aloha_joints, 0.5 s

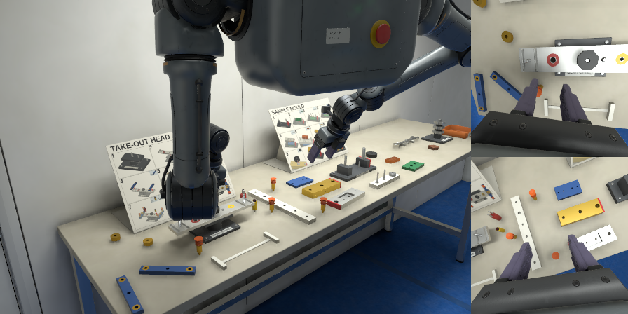R joints 5 76 -56 131 -11 -52 -90, 343 -300 203, 52 1 -85, 2 -100 0, 66. L joints -7 6 -19 107 -56 -100 -106, 337 133 131, 11 17 -98, 0 -99 -17, 41. Torso joints 670. Base. Camera -585 478 618, 85 -42 -33, -45 -89 -3
[-0.123, 0.101, -0.329, 1.863, -0.981, -1.741, -1.842, 0.44, 0.084, 1.331, -0.972, 2.290, -0.193, -0.911, -1.569, 0.70, 0.670, 0.000, 0.000, 0.000]

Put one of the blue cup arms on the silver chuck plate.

[-0.115, 0.580, -0.757, 2.051, -0.740, -1.724, -0.843, 0.44, 0.067, 1.325, -0.987, 2.269, -0.134, -0.911, -1.600, 0.70, 0.670, 0.000, 0.000, 0.000]
